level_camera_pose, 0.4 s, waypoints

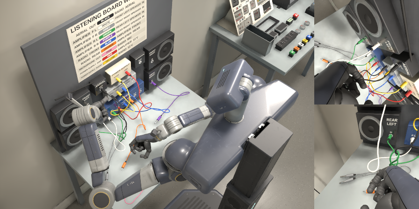R -62 1431 815, -28 75 -59, -81 14 57, 13, tips 17 28 106, 17 67 108, 6 44 74, -10 40 66, -22 39 60. L -193 1164 921, 50 23 83, 40 -92 1, 12, tips 18 -28 106, 18 -67 108, 7 -44 74, -10 -40 66, -21 -39 59. Base. Camera 1571, 2 79 62, 100 -2 0
R485858454472575441419514557013t500500500i500500500m500500500r500500500l500500500 L452791480550523583540408501012t500500500i500500500m500500500r500500500l500500500 B500500500

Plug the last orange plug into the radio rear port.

R480879458480585451408501540013 Li500500499
